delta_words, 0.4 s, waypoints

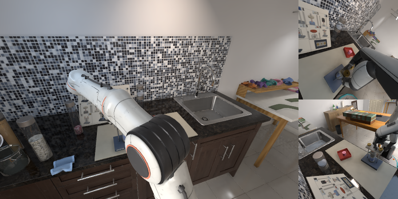R -189 423 573, 1 100 0, 73 0 69, 20, tips 22 37 176, 22 97 179, 9 60 102, -14 57 93, -30 56 83. Camera 618, 0 46 89, 100 0 0

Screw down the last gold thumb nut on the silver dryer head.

R right 1 up 1 near 1 ccw 34 open 1t500500500i500499500m500502504r500500501l500500502
